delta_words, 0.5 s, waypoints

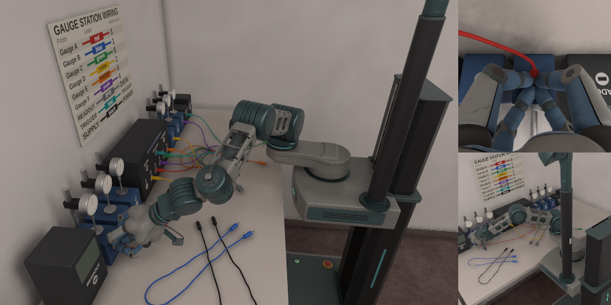R -296 643 597, -74 66 9, -55 -53 -65, 6, tips 0 -16 155, 14 0 154, 0 9 152, -9 0 152. Base. Camera 1566, 0 52 85, 100 0 0

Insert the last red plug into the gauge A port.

R left 1 tipleft 1 close 2t500498500i501500500m500505502r494500502 B500500500
